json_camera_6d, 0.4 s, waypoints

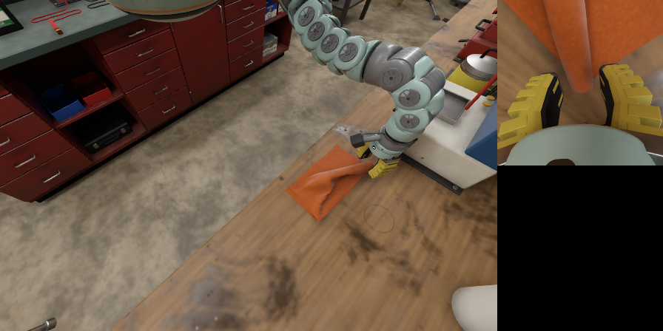R 330 -8 568, -1 52 85, -23 -83 50, 39. Camera 522, 0 -52 -85
{"arm": {"position": [0.330, -0.008, 0.568], "rotation": [-0.973, 0.192, -0.125, -0.230, -0.833, 0.504], "gripper": 0.039}}

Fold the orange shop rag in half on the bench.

{"arm": {"position": [0.328, -0.004, 0.574], "rotation": [-0.967, 0.213, -0.140, -0.255, -0.823, 0.508], "gripper": 0.036}}
